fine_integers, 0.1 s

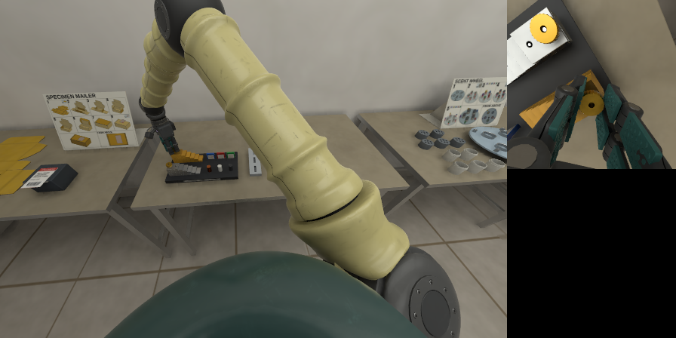R 883 18 105, 1 1 -100, 95 31 1, 24. Base. Head -28 47. Camera 121 -37 654, 60 -32 -73, -47 -88 0
88295,1803,10512,18461,25403,137,2410,0,0,0,-4882,8241

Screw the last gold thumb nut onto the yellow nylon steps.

88095,1800,10382,24122,20057,-8,1548,-4,0,-5,-4868,8238
